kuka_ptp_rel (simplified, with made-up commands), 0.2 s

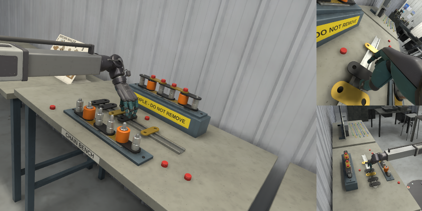R joints -7 88 266 -37 -86 95, 831 -18 897, 8 1 -100, 9 -100 0, 29, tips 15 10 122, 21 81 122, 5 29 74, -13 82 119, -28 85 105. Torso joints 617. Base. Camera 178 -720 1311, 73 59 -35, 68 -71 21

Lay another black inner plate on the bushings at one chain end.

PTP_REL {A1 -0.09, A2 -1.42, A3 1.6, A4 -0.07, A5 1.08, A6 0.94}
GRIP(29.2)
